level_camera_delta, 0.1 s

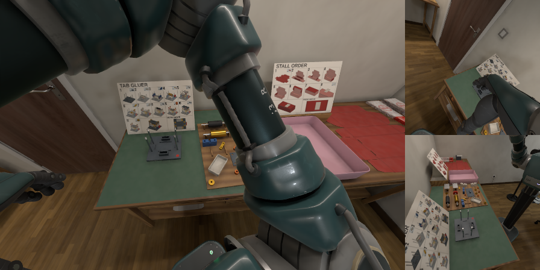R -252 240 34, 0 100 0, -53 0 85, 96, tips 15 -12 123, 21 106 124, 4 106 125, -13 107 122, -28 104 102. Base. Head -30 47. Camera 621, 0 73 68, 100 0 0

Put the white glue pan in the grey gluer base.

R516480543500496500500 B500500500
